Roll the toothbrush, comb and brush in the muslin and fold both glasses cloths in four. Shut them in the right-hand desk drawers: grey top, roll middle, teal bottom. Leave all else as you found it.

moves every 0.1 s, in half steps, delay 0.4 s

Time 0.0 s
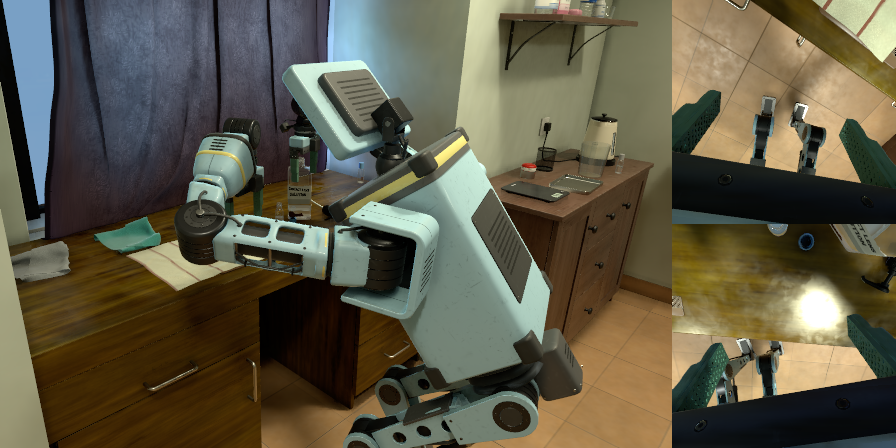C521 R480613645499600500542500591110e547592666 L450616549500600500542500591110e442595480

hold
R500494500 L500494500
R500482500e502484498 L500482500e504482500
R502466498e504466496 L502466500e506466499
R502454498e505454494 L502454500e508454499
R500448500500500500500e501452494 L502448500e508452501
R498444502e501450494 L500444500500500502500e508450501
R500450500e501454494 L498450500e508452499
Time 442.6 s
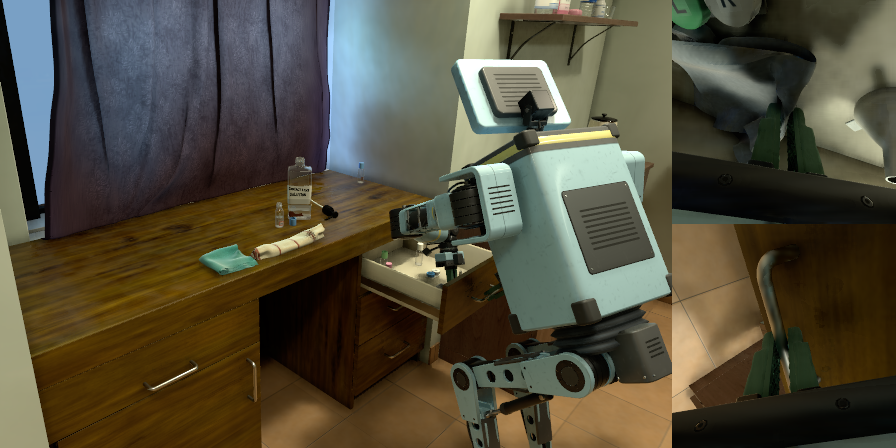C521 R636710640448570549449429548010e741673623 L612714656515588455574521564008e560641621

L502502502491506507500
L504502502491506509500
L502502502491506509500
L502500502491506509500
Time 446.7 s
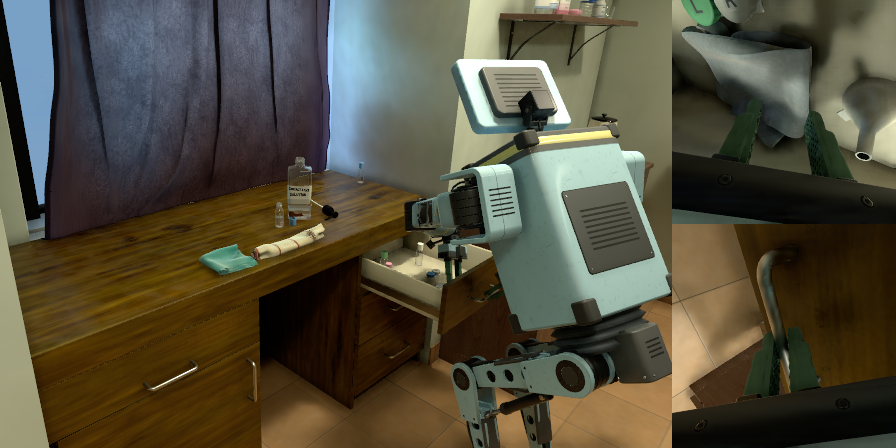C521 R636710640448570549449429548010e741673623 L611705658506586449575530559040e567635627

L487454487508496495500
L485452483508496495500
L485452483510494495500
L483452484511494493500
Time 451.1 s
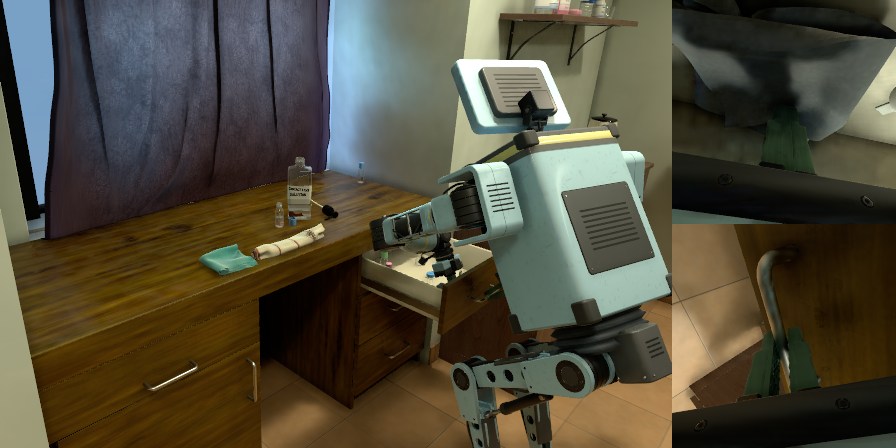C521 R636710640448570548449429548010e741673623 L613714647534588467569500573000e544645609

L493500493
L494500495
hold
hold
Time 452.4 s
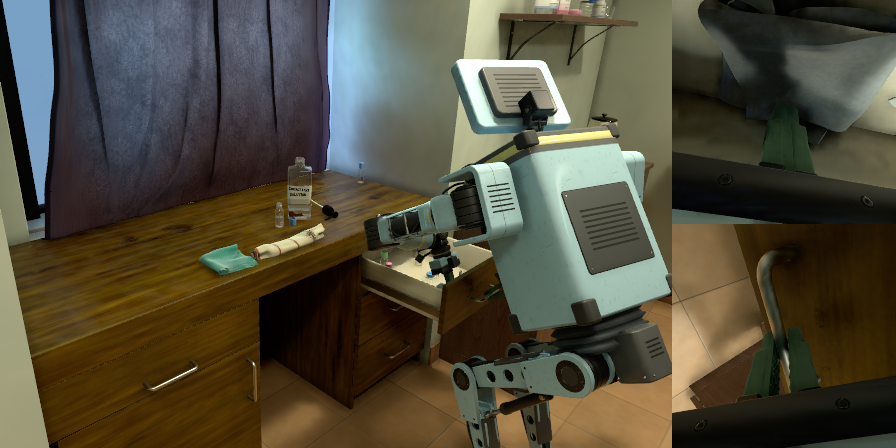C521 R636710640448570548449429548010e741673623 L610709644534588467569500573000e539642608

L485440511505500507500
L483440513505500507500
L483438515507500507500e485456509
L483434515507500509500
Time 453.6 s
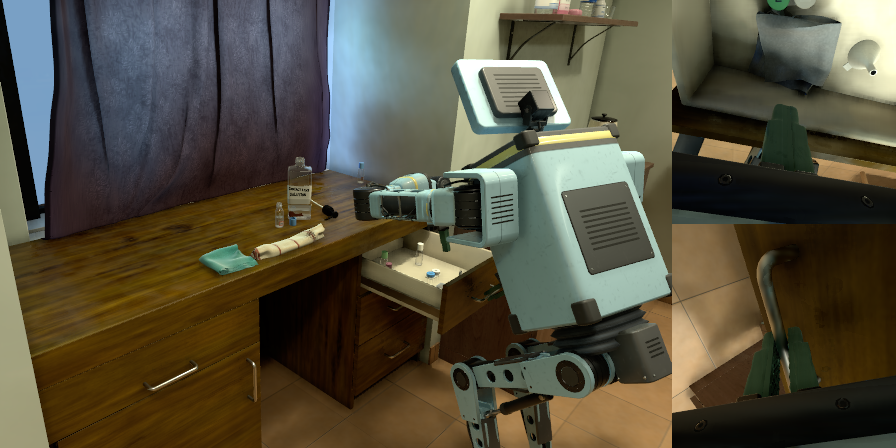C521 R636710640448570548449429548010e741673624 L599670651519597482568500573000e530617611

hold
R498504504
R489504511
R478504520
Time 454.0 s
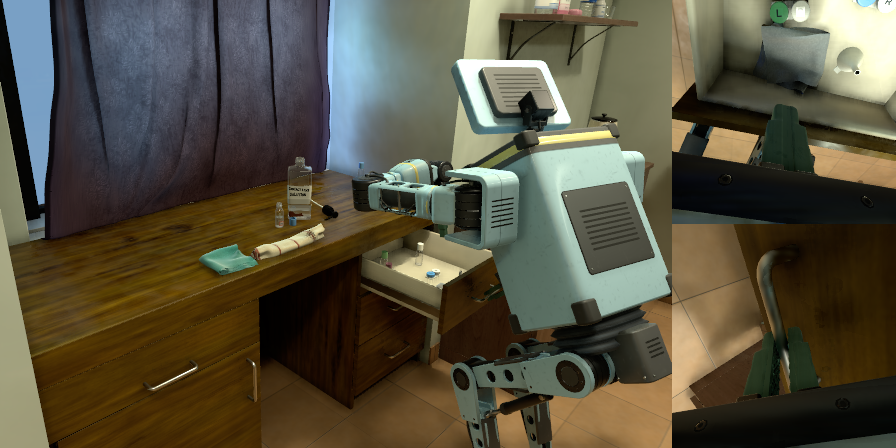C521 R636710640448570548449429548010e741673623 L597662653515598486569500573000e529613611

R471504528
R471506528
R471506528
R471506528
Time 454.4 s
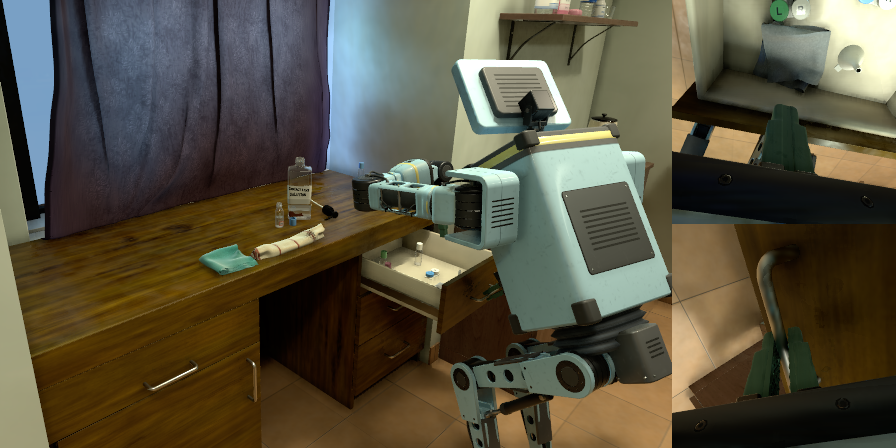C521 R633710642448570548449429548010e739674624 L597663653515598486569500572000e529613611

R469504529
R469504529
R469504529
R469504527
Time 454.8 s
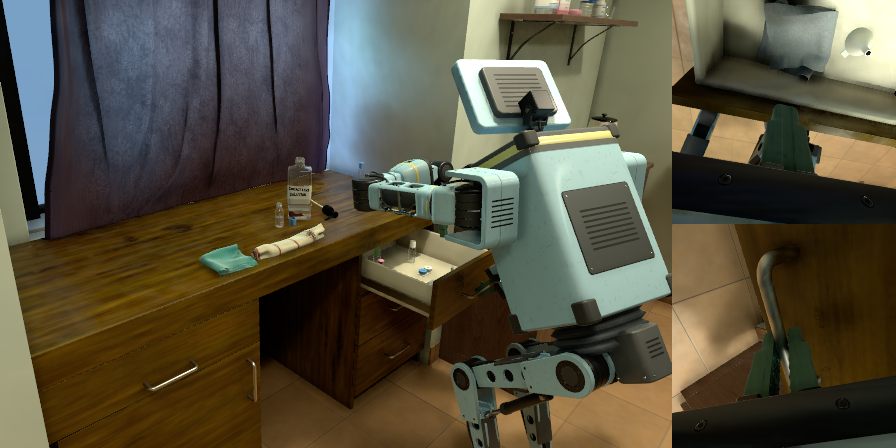C521 R627710648448571548448429548010e733677628 L597663653515598486569500572000e529613611

R469506527
R469506527
R469506527
R471506528
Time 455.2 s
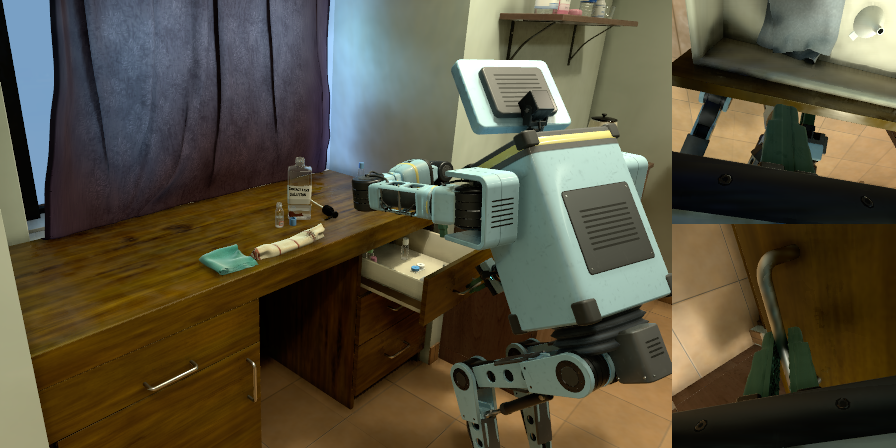C521 R622710653448571548448429548010e727679631 L597663653515598486569500572000e529613611

R472506526
R471506528
R471506528e470500521
R471506528
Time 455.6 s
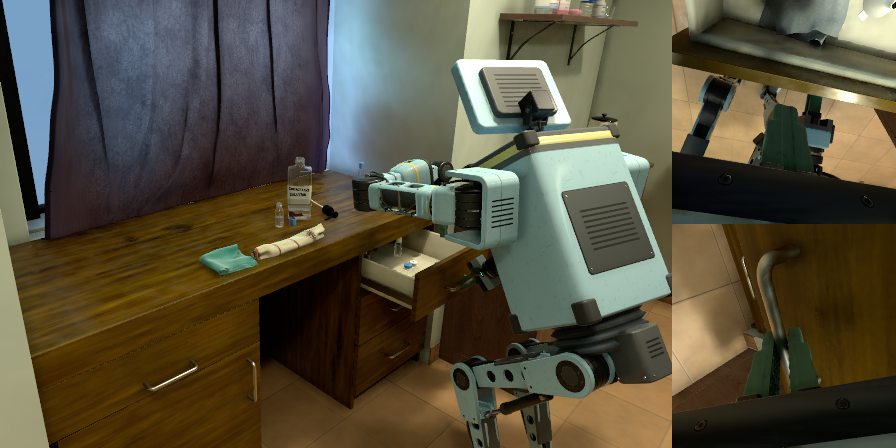C521 R616710659448571548448429548010e721680634 L597663653515598486569500572000e529613611

R469506527
R469506527
R469506527
R472506526
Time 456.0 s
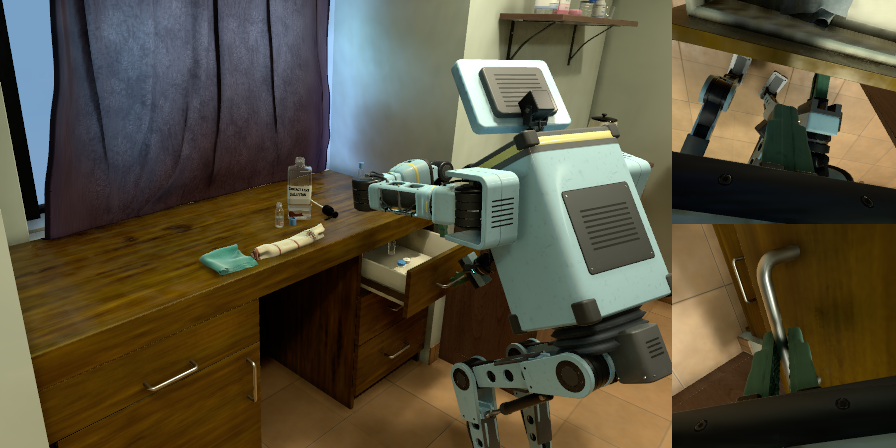C521 R609710665448571548448429548010e715680638 L597663653515598486569500572000e529613611

R470506525
R470506525
R469506527
R472506526
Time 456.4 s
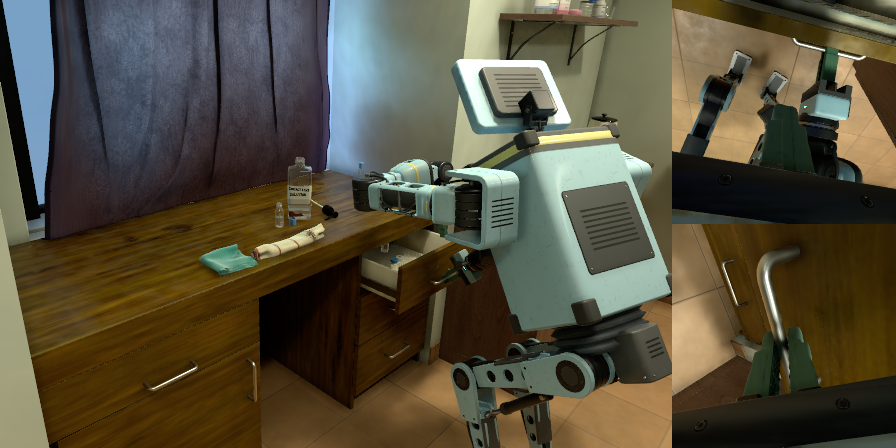C521 R604710670448570548448429548010e709680641 L597663653515598486569500572000e529613611

R472506526
R472506526
R469506527
R469506527
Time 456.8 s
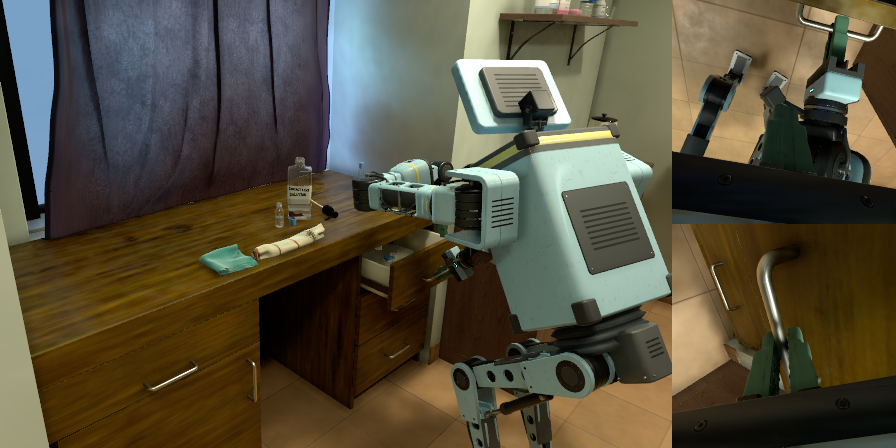C521 R598710676448570548448429548010e703679644 L597663653515598486569500572000e529613611

R471506528
R471506528
R471504528
R471504528
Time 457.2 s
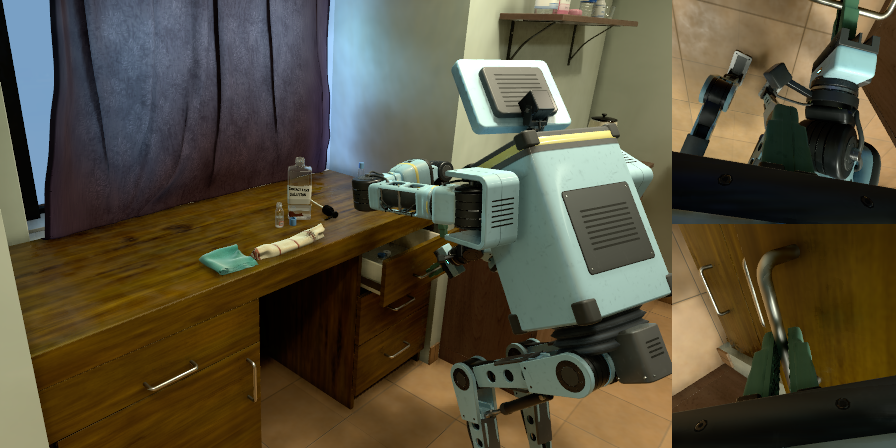C521 R591710682448570548448429548010e697678647 L597663653515598486569500572000e529613611

R472504526
R474504524
R476504522
R478504520
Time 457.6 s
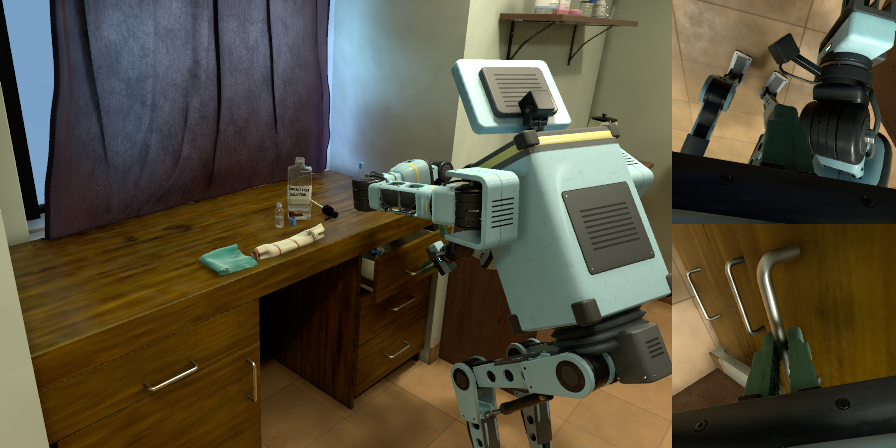C521 R586710687448571548448429548010e690676650 L597663653515598486569500572000e529613611

R480504518
R483504515
R487504513
R489504511
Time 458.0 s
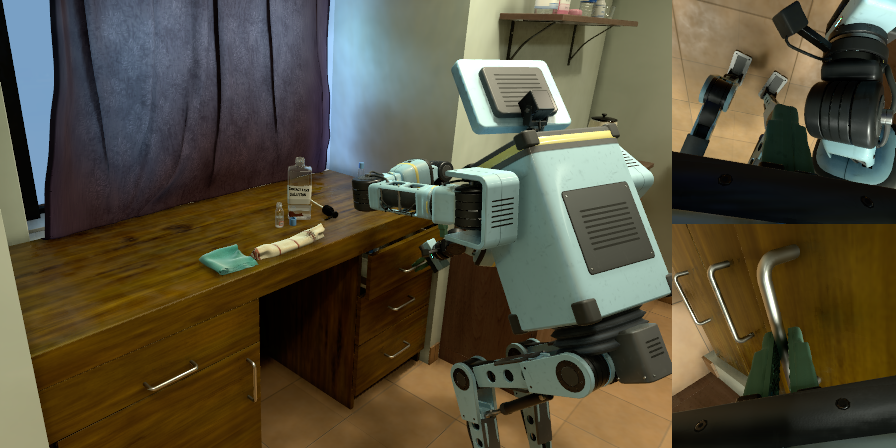C521 R581710692448571548448429548010e685674652 L597663653515598486569500572000e529613611

R489504509
R489504509
R491504507
R493504505
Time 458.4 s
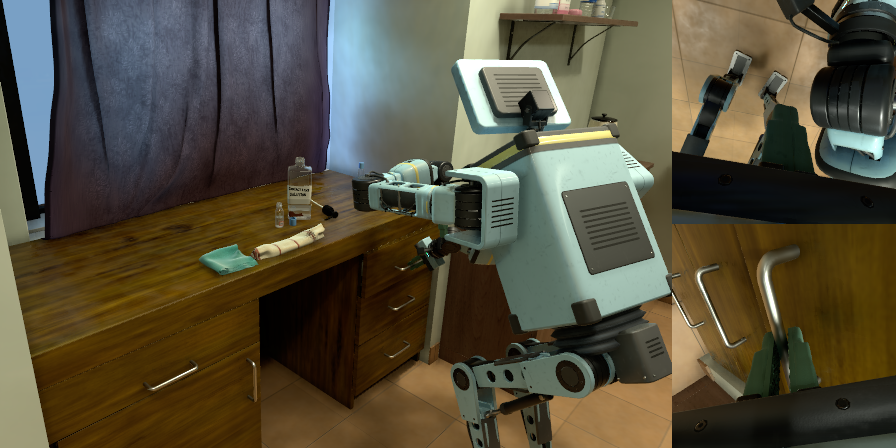C521 R578710694448571548448429548010e682673653 L597663653515598486569500572000e529613611

R494504503
hold
hold
hold
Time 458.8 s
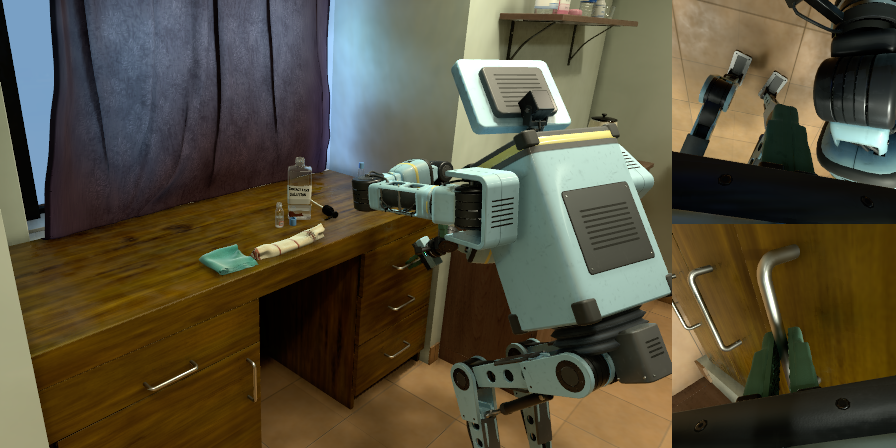C521 R576710696448571548448429548010e680672654 L597663653515598486569500572000e529613611

R496504502
R494504503
R494504503
R496504504
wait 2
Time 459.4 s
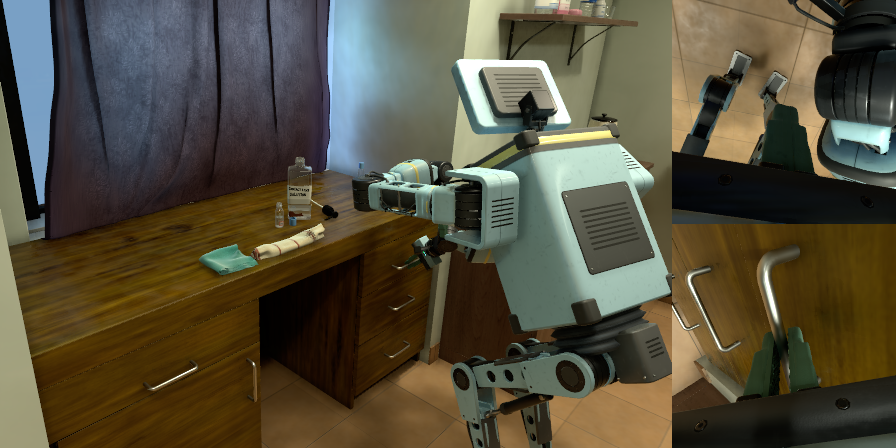C521 R576710696448571548448429548010e680672654 L597663653515598486569500572000e529613611

R500504500500500500526
R502504498
R502502496
hold
hold
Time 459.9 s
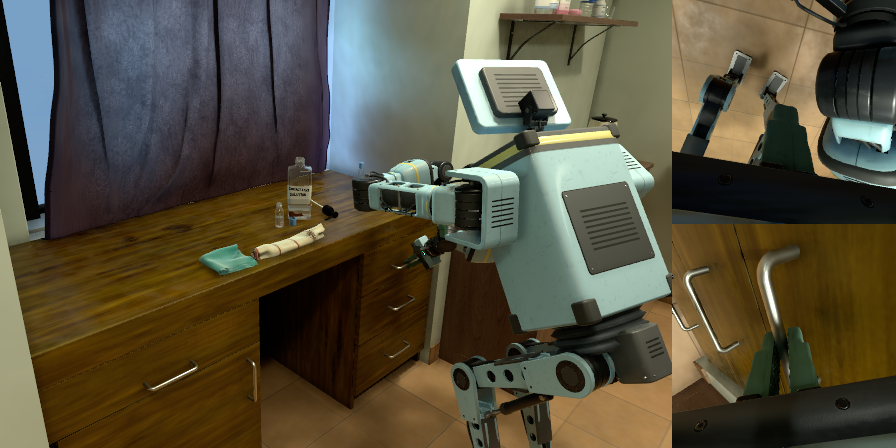C521 R576710697448571548448429548011e679672654 L597663653515598486569500572000e529613611

hold
hold
hold
hold
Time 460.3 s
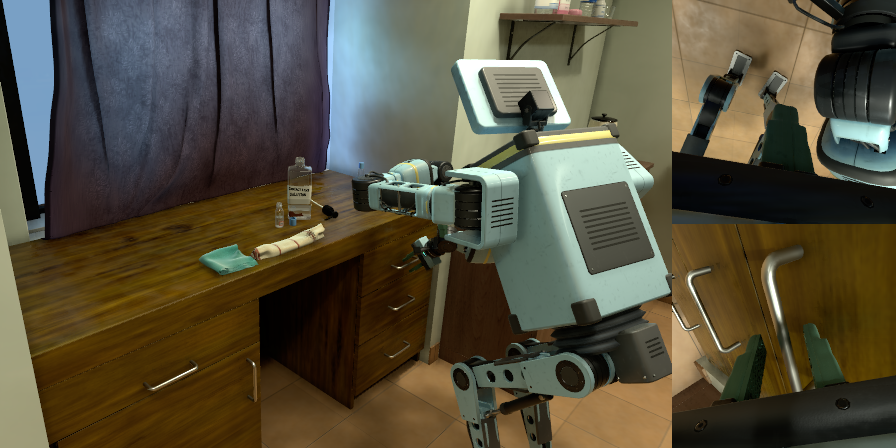C521 R576711696448571548448429548036e680672654 L597663653515598485569500572000e529613611

R507492495
R513482487
R518478483
R517478485
R517478485
R515478485
R509488491
